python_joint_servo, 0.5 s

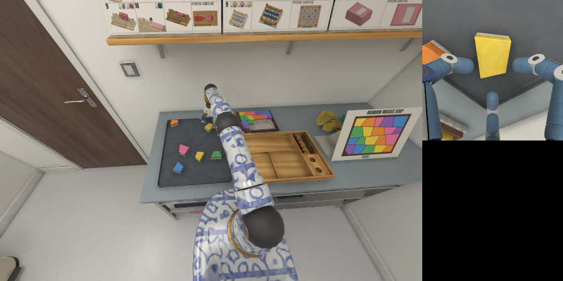R joints -11 73 -7 33 7 74 -14, 704 105 44, 0 0 -100, 93 36 0, 57, tips 0 -36 138, 32 18 138, -32 18 138. Torso joints 588. Base. Camera 15 146 745, 61 -4 -79, -6 -100 0
arm.servo_j([-0.197, 1.278, -0.128, 0.579, 0.128, 1.291, -0.248])
arm.gripper.move(0.057)
arm.move_thumb(0.000, -0.036, 0.138)
arm.move_index(0.032, 0.018, 0.138)
arm.move_middle(-0.032, 0.018, 0.138)
torso.move(0.588)
base.move(0.000, 0.000, 0.000)

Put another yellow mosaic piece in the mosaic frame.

arm.servo_j([-0.198, 1.302, -0.126, 0.584, 0.128, 1.261, -0.247])
arm.gripper.move(0.060)
arm.move_thumb(0.000, -0.037, 0.139)
arm.move_index(0.033, 0.019, 0.139)
arm.move_middle(-0.033, 0.019, 0.139)
